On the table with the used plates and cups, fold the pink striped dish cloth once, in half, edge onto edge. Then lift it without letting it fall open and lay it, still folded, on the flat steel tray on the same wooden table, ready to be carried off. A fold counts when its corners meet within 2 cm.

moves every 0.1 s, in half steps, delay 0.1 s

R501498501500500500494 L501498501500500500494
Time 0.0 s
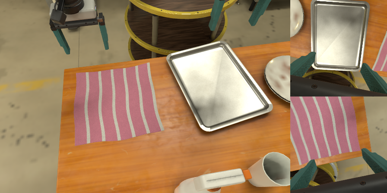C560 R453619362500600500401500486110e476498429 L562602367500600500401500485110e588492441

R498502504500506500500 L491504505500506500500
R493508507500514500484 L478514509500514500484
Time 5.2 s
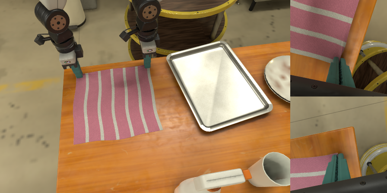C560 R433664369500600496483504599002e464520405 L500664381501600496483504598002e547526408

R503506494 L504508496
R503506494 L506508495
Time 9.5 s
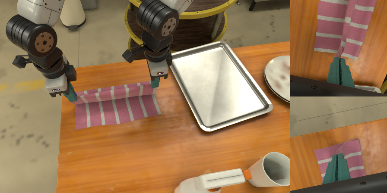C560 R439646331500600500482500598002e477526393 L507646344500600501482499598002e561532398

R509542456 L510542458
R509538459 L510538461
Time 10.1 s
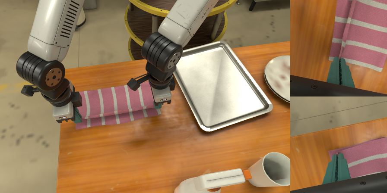C560 R441658318500600500482500598002e477541384 L509658331500600501482499598002e559547390

R503512489 L503512489
R502500493500500500528 L503502494500498500528
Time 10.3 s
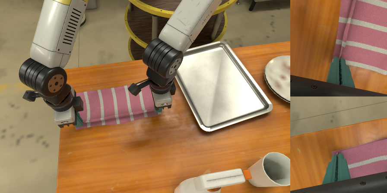C560 R442661316500600500482500598002e477545382 L509661329500600500482500598002e559551389

R502496496 L503498497
R503498497500500500518 L503498497499500499518
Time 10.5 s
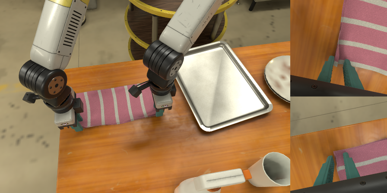C560 R442661315500600500482500598030e477546381 L510661328500600501481499598030e559552389

R503498497 L503498497
R502498496 L502498496
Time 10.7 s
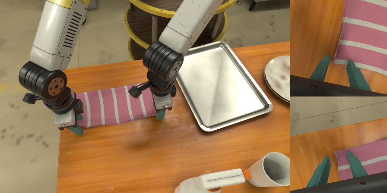C560 R442661314500600500482500598042e477546381 L510661327500600500482500598042e559552389

hold
hold
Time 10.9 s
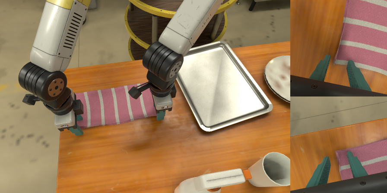C560 R442661314500600500482500598042e477547381 L510661327500600500482500598042e558553389

R503496503
hold
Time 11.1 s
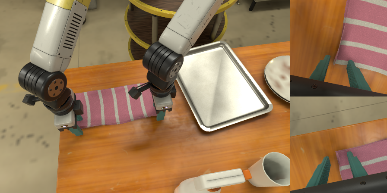C560 R442661314500600500482500598042e477547381 L510661327500600500482500598042e558553389

hold
hold
R500474503500490500500 L501474501499490501500
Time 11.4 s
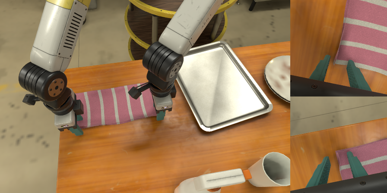C560 R442661314500600500482500598042e478547381 L510661327500600500482500598042e558553389

R500452503500480500500 L501452504499480501500
R500448508499472501500 L500450508500472500500
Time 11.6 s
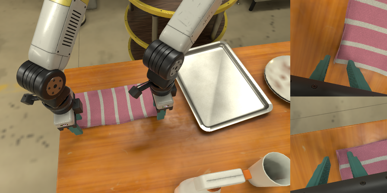C560 R442660314500600500479500598042e477546381 L510660326500600500479500598042e559551389

R501464513500466500500 L498464513503466500500
R501478513500464500500 L498478513500464500500
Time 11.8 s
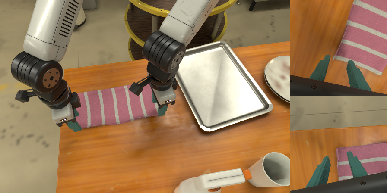C560 R442653314499600500466500594042e477542383 L510653327500600500466500594042e559547391

R501488510500464500500 L498488510500464500500
R501492510500464500500 L498494510500464500500
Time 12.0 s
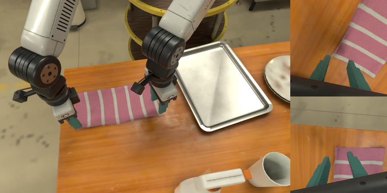C560 R442651315500600500456500590042e476540385 L509652328500600500456500590042e558545392

R501494510500464500503 L500494508500464500503e497500500
R500494511500464500500 L498494510500464500500
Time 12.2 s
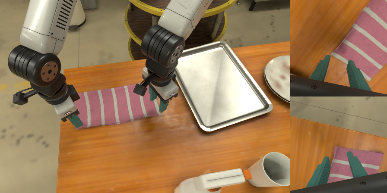C560 R442651316500600500441500581042e475538386 L509651329500600500441500581042e557544393

R501494513500464500500 L500494511500462500500
R501494513500462500500 L498494513500462500500
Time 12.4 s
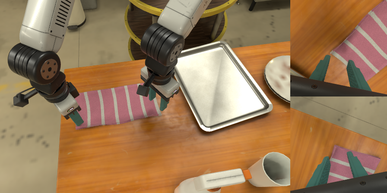C560 R441650317500600500431500572042e474537387 L509651330500600500431500572042e557543393

R501494513500462500500 L500496511500464500500
R498494513500464500500 L500498511500464500500
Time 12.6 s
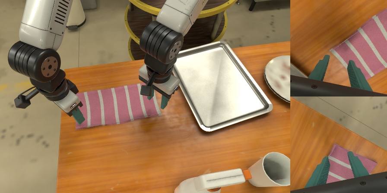C560 R442650318500600500423500564045e473536388 L508650331500600500423500564045e556542394

R500496511500464500500 L498496513499464501500
R501496513500464500500 L498494513499464501500
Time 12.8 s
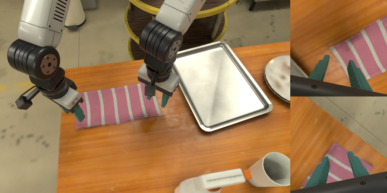C560 R441650319500600500415500553045e472535389 L508650332500600500415500553045e555541395

R501494513500464500500 L500494511500464500500
R498494513500464500500 L498496513500464500500
